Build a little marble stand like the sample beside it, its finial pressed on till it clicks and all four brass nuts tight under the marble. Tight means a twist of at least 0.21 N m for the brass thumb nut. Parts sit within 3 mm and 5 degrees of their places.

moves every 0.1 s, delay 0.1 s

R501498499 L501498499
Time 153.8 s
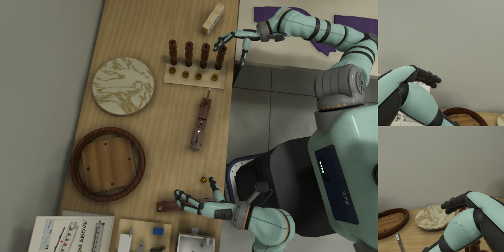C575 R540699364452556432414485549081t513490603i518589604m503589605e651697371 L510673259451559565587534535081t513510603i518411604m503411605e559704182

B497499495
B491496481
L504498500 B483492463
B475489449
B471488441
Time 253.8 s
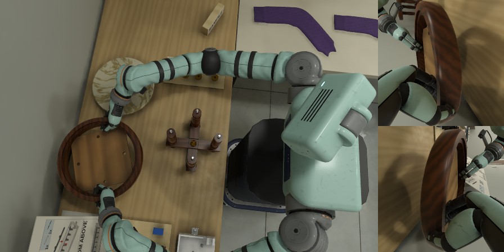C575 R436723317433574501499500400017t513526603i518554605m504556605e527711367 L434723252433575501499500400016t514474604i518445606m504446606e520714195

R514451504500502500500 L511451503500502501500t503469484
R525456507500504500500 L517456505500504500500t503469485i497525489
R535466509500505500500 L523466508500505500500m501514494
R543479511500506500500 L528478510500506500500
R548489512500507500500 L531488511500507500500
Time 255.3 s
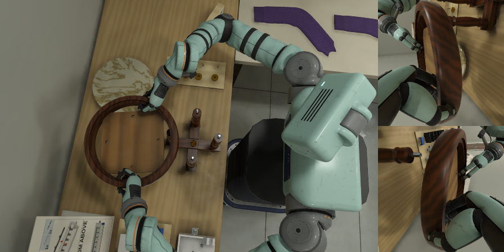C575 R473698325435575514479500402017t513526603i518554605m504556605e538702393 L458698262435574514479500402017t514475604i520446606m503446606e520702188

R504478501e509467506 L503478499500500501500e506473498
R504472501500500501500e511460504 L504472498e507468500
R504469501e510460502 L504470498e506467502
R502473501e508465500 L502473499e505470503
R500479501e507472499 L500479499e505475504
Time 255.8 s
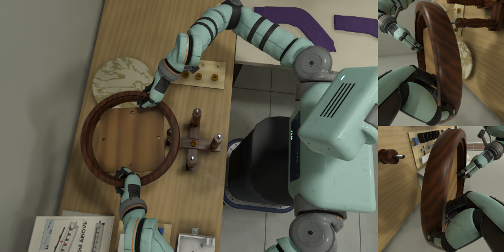C575 R474686325434574514479500402017t513526603i518554605m504556605e542685395 L460686262434574515479500402017t514475604i521446606m503446606e523688187

R499481502e507474499 L499481499e505477504
R500480502e507473499 L499480499e504476504
R501480501e506474498 L501480499e504478504
R502482501e506476498 L501482499e504479504
R501486501e506478498 L500486499e504482504
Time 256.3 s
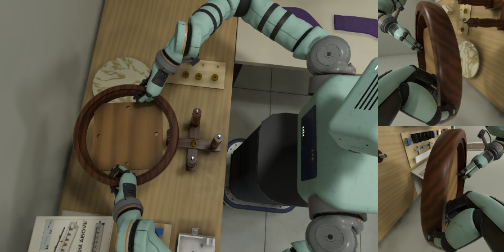C575 R473675325434574514479500402017t513526603i518554605m504556605e547669395 L459675262434574515479500402017t514475604i521446606m503446606e526674188

R500494502e503487499 L500494499e502491504
L500500499
hold
R500497501 L500497499499500500500
hold
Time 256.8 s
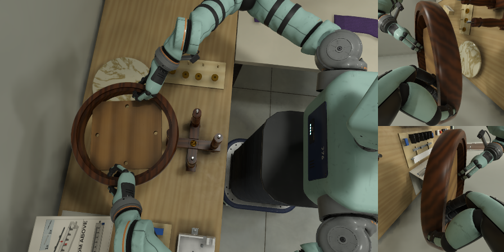C575 R473673325434574514479500402017t513526603i518554605m504556605e549663395 L458673263435574515479501402017t514475604i521446606m503446606e528670189

hold
B493499500
L502497499500500500500 B479497499
L506495499 B465494499
B456493499
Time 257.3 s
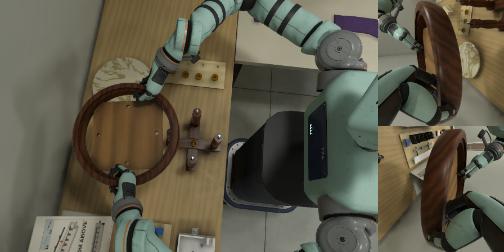C575 R475674325435575514479500402017t513526603i518554605m504556605e553663395 L460674263436575514479500402017t514475604i521446606m503446606e532670189

Lt501470486i496525488m502514493 B454493499
R504496502 B460493499
B474495499
Lt501468485i498527488m500514494 B490498499
Lt502466483i499527487
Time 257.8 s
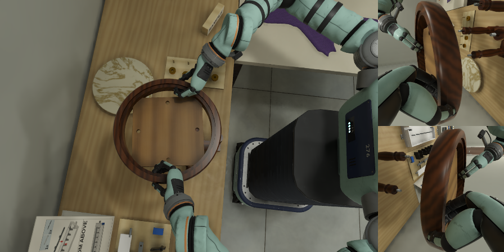C575 R502671327434573514479499402017t513526603i518554605m504556605e575663396 L487671265434574515478500402016t514475604i518446606m505446606e553670191

hold
Rt506536479m499484494
hold
hold
hold
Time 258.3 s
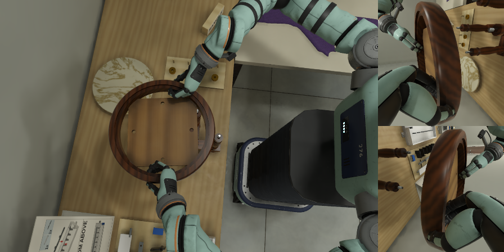C575 R498673327435574514478500402017t513526603i518554605m503556605e575663397 L483673265435575515478500402016t513475604i516446605m505446606e553670191

hold
R497499501500501499500
R499498501
R505500500500500501500 L504500500
R515508502500501501500 L511508503500502500500
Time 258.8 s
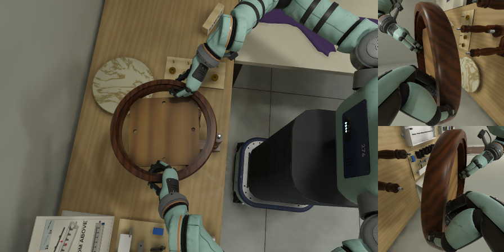C575 R498673327435575514478500402017t513526603i518554605m502556606e575664397 L484673265435575515478500402016t513475604i516446605m505446606e553670191

R523516504500503500500 L517516505500503500500
R527523505500504500500 L519522507500504500500
R529526506500505500500 L519526508500504500500t503467484i501526488m499515493
R529527506500505500500 L520528508500504500500
R529528505500505500500 L521528508500505500500
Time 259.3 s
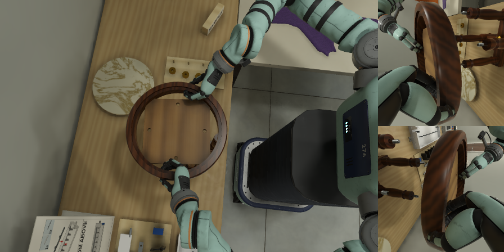C575 R511685330435574518473500404017t513526603i518554605m502555606e584670404 L493686268436575518472500404016t513475604i516446605m505446606e557679188

R530528505500505499500 L521527508500505500500
R528527505500504499500 L520527507500504500500
R520524504500503500500 L514525505500503500500
R512520502 L508520502t502468484i500525488
R505510501 L504511500
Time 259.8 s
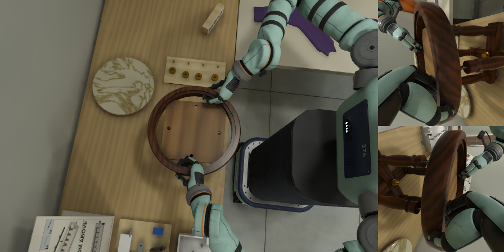C575 R524700332437574522466499406016t513525603i518554605m502555606e592677408 L501700272437575523465500406016t513475604i516446605m504446606e561687187

R502501500
hold
hold
R501499499501500502500 L501498498501500502500
R500501498501500504500 L501500496501500504500
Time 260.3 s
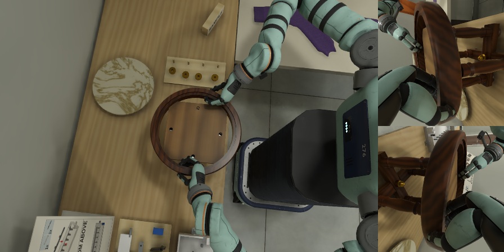C575 R525703332437574522466500406016t513525603i518554605m502555606e593679408 L502704273438575523465500406016t513475604i519446606m505447606e562689186

R500503498 L502502497t502468485m500514493
R501505499 L501504498
R501506500 L501507499
R501508501 L501508499
R501508501 L501508499
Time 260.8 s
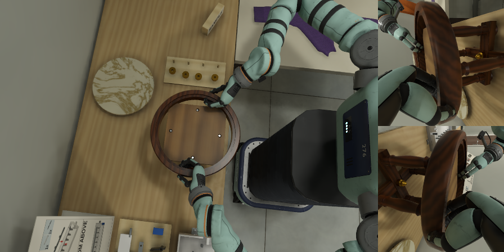C575 R525707332435572523466499406017t513525603i518554605m502555606e594683408 L502707272435572524465500406016t514475604i519446605m505447606e564692186

R502508500 L502508499
R502504500t505536479i498473487m502483492 L502504499
L501500499
hold
hold
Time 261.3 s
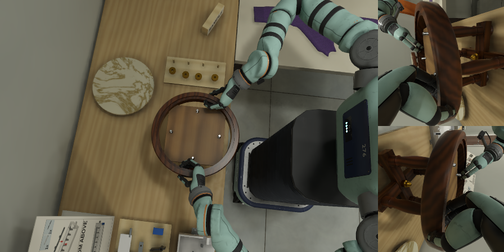C575 R525711332435572523466499406016t513525603i519554605m503555606e595685407 L502711272435572524465500406016t514475604i519446605m505447606e566694186

R500498500t502520492i498486495m500491497 Lt503467484i498526488
Rt499500500i499500500m499500500
Rt500499500i500501500m500501500
Rt500499500i501502500m500502500
Rt500499500i501501500m500502500
Rt500498500i500502500m500502500
Rt500491500i500509500m500508499
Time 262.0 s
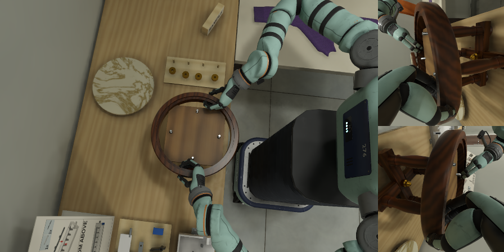C575 R525711332435572523466499406022t513523604i519557605m503558606e595685407 L502711272435572524465500406016t513475604i516446605m505447606e565694186

Rt500488500i499515499m500510499
Ri499510500m500508500
Ri499503500
Rt500498501m500501500
hold
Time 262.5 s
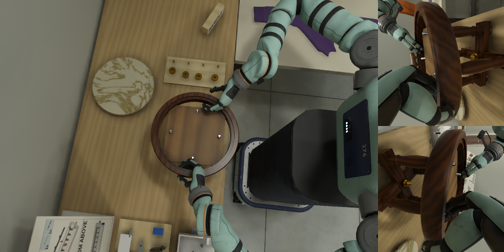C575 R525711332435572523466499406045t512511604i518568605m503568606e595685407 L502711272435572524465500406016t513475604i516446605m505447605e565694186

hold
R502498500
R502492500
R501483500
R501477499
R501476499
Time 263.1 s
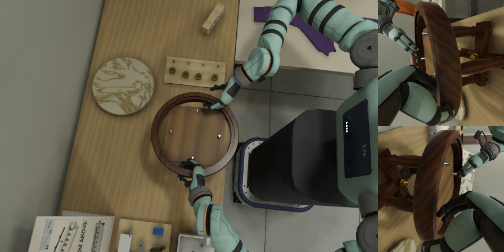C575 R525706332435572523466499406044t512511605i518568605m503568605e594683408 L502711272435572524465500406016t513475604i516446605m505447605e565694186

R501481500
hold
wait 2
R501498499
R501498500
R501498505500502498500e502503501
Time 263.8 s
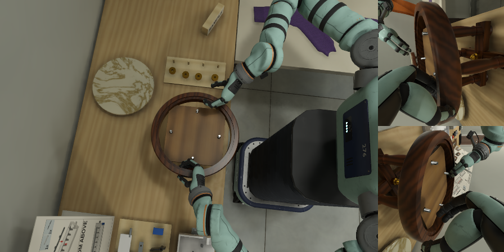C575 R525700332435572523466499406044t512511605i518568605m503568605e592678408 L502711272435572524465500406016t513475604i516446605m505447605e565694186

R502499517498506494500e507502503
R503499532495511488500e515499509
R507496545492516483500e522496513
R513491552489518479500e527493515
R520485553486518477500e530490515
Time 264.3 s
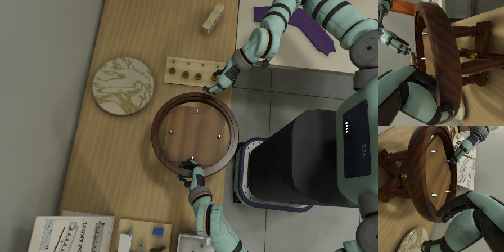C575 R526700345452584526451499413044t512511605i518567605m503568605e599678412 L502711272435572524465500406016t513475604i516446605m505447605e565694186

R526478548485517478500e531487514
R529472539485513481500e528484511
R529469529486509484500e525484509
R525471520489506488500e518487506
R518477512492504492500e511489503
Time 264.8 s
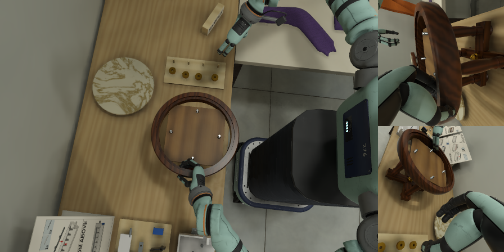C575 R541689368492599507430500429044t512511605i518567605m503568605e617670420 L502711272435572524465500406016t513475604i516447605m505447605e565694186

R510487505496502495500e506493502
hold
R502498499
hold
hold
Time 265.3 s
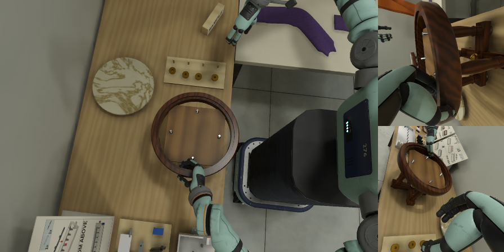C575 R546683372500600500427500431044t512511605i518567605m503568605e621667421 L502711272435572524465500406016t513475604i516447605m505447605e565694186

hold
hold
R500499499
R500499498
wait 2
Rt500502500i500498500m500498500 Lt501471487i500522490m499513494
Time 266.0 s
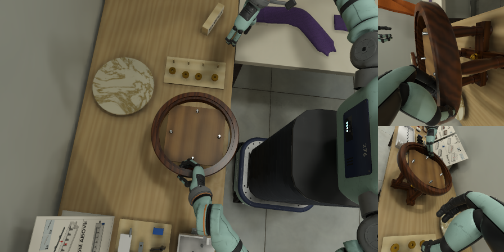C575 R546683371500600500427500431044t512511605i518567605m503568605e620667421 L502711272435572524465500406016t513475604i516447605m505447605e565694186

Rt500506499i500496500 Lt500487496i500510497m499505498
Rt500501500i500499500m500499500 Lt500501500i499500500m500499500
Rt500501500i500499500m500499500 Li497499500
Rt500499500 L501497499t500501500i499498500m501498500
Lt500501500i499498500m501498500
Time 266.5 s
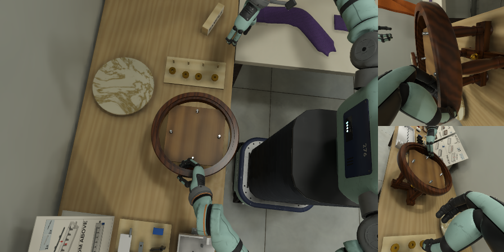C575 R546683371500600500427500431040t512513605i518565605m503566605e620667421 L502711272435572524465500406021t514478605i517445606m505445606e565694186

Lt500504500i499496500m501496500
Lt499510499i500490499m499491499
Lt499511500i501489500m499489500
Lt499508500
Lm499495500
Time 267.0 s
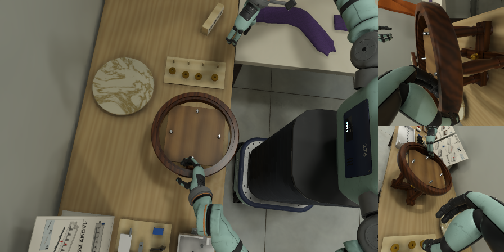C575 R546683371500600500427500431039t512513604i518565605m503566605e620667421 L502710272435572524465500406040t513487604i517434606m505435605e565694186

Lt500501500
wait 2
L501497499
R501510500 L501487499
R501525500 L502476499500499500500
R502537499 L505475499502495499500
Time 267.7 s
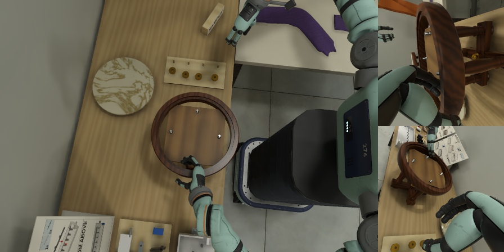C575 R546685371500600500427500431039t512513604i518565605m503566605e620668421 L502708272435572524465500406045t513489604i517432606m504432605e565693186

R502545499e507536495 L508480498504489497500
R501549499e507539492 L510487497504485495500
R501549499e508537490 L510493497505484494500
R501548499e509535489 L510497496505484494500
R502549499e509535487 L511498496505485494500
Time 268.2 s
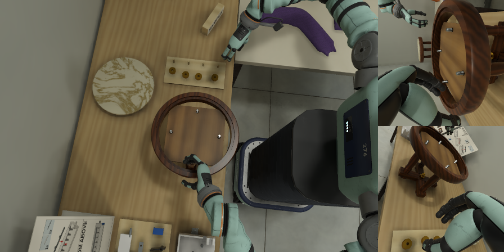C575 R546710371500600500427500431039t512513604i518565605m503566605e625686417 L506700270436576515486507401045t513489604i517432606m504432605e565689183

R501549499e509533485 L510498496505485494500
R501548500e509531484 L510498496505484494500
R501542500e507526485 L511498497505484494500
R501533499e505520487 L510498497505484494500
R501518499 L510497496505484494500
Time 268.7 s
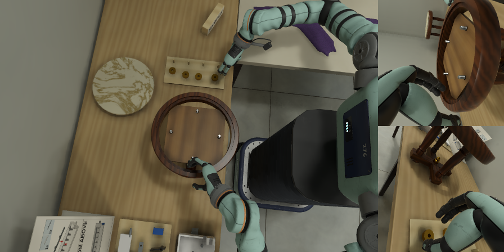C575 R546738371500600499427500431039t512513604i518565605m503566605e630704409 L511700268443582503518517403045t513489604i517432606m504432605e567691181

R501505499 L510498496504484494500
L510498496504484494500
R501498500 L510498496505484495500e498505506
L510498496505484495500e498505506
L511498497505484494500e496502506
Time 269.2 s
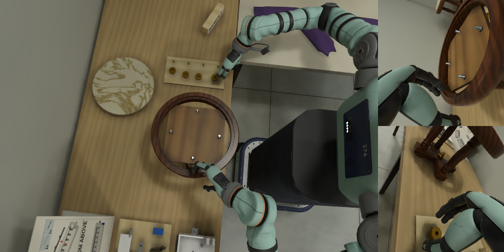C575 R546743371500600500427500431039t512513604i518565605m503566605e631707407 L517699266452588495549521415045t513489604i517432606m504432605e567693183

L511497497504485494500e494500507
L510497496504485494500
L509497496505484494500
L510498496505484494500
L510498495504484494500
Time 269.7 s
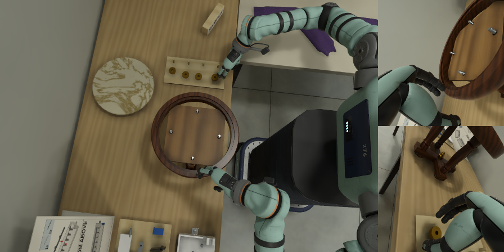C575 R546743371500600500427500431039t512513604i518565605m503566605e631707407 L522699264465593491574521436045t513489604i517432606m504432605e564693186

L510498495504484494500
L510498496505484494500
L510497496505484494500
L510498496505484494500
L510498496505484494500
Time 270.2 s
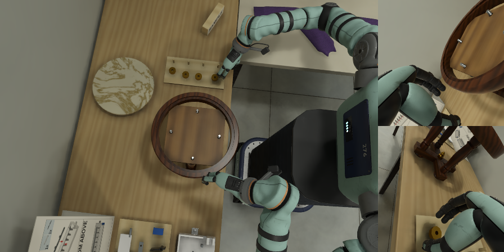C575 R546743371500600500427500431039t512513604i518565605m503566605e631707407 L528699262479597491592516464045t513489604i517432606m504432605e560689189

L510497495505484494500
L510497495504484494500
L510498496504484494500
L510498495505484494500
L509498495505486494500e497471497
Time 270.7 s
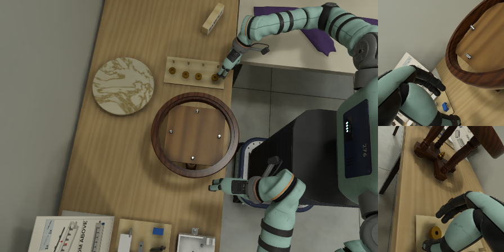C575 R546743371500600500427500431039t512513604i518565605m503566605e631707407 L533698260492600495600507495045t513489604i517432606m504432605e556675188

L507498496504488495500
L505498497502492497500
hold
hold
hold
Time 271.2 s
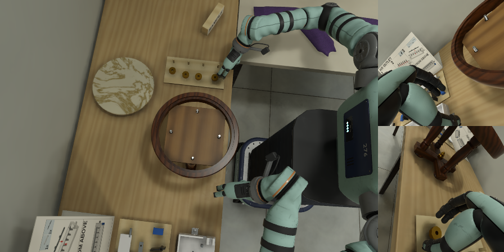C575 R546743371500600500427500431039t512513604i518565605m503566605e631707407 L536698258500600500599500514045t513489604i517432606m504432605e554665188

hold
hold
L502499499
hold
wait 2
B506500500
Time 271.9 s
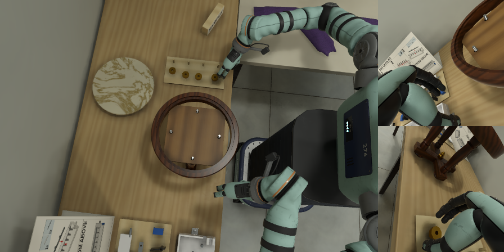C575 R546743371500600500427500431039t512513604i518565605m503566605e631707407 L536698258500600500599500513045t513489604i517432606m504432605e554665187

B518500501
B527500501
L494501500 B526500501
B515500501
hold
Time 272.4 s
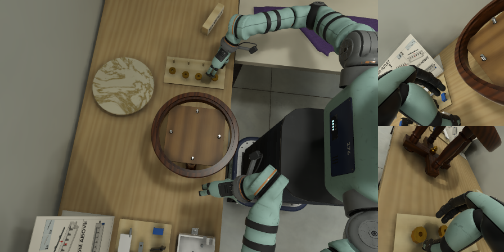C575 R533744372501600500428501431039t512513604i518565605m503566605e620707408 L523699259501600499599499514045t513489604i517432606m504432605e544665188

hold
hold
hold
hold
hold
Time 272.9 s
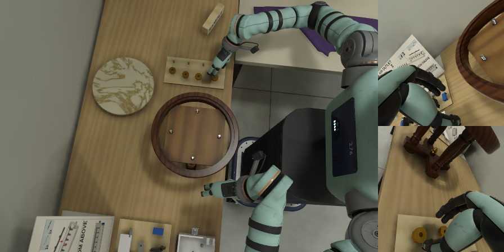C575 R536742372500600500428500431039t512513604i518565605m503566605e620707408 L527698259499600500599501514045t513489604i517432606m504432605e544665188

hold
hold
hold
hold
Rt500498500i500503500
